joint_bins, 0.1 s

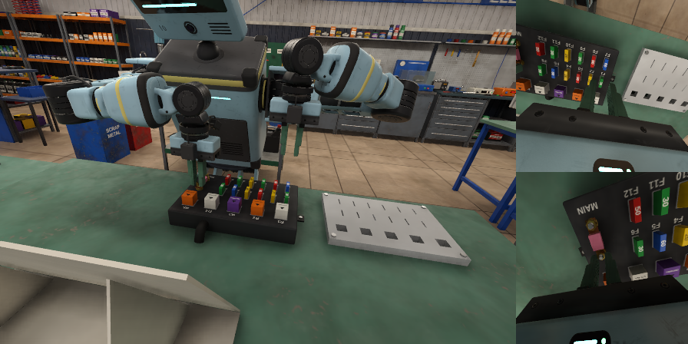R joints 117 4 -84 100 -91 96 -81, 403 62 74, 0 0 -100, 5 100 0, 13. L joints 126 68 -72 132 -71 106 -113, 360 291 171, 0 0 -100, 0 100 0, 21. Torso joints 378. Base. Camera 905 290 371, -89 -12 -44, -16 98 6

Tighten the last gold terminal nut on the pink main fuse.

130 128 126 128 130 127 149 22 127 128 128 128 127 128 128 47 129 128 128 128
